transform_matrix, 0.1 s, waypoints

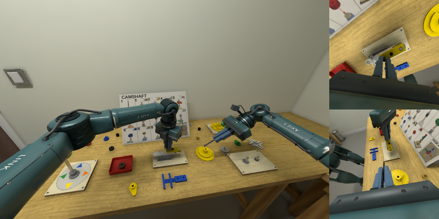R 500 -242 964, -12 81 -58, 99 14 -1, 4. L 507 -22 911, -1 0 -100, -56 -83 0, 9. Base. Camera 121 -1 1311, 89 -1 -46, -1 -100 0
right matrix: -0.074 0.990 -0.118 0.500 0.571 0.139 0.809 -0.242 0.817 -0.008 -0.576 0.964; gripper: 0.004
left matrix: 0.831 -0.556 -0.008 0.507 -0.556 -0.831 0.001 -0.022 -0.007 0.003 -1.000 0.911; gripper: 0.009
base: 0.000 0.000 0.000

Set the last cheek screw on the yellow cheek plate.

right matrix: -0.074 0.990 -0.118 0.500 0.571 0.139 0.809 -0.243 0.817 -0.008 -0.576 0.964; gripper: 0.000
left matrix: 0.825 -0.565 0.002 0.507 -0.565 -0.825 0.001 -0.021 0.001 -0.002 -1.000 0.909; gripper: 0.006
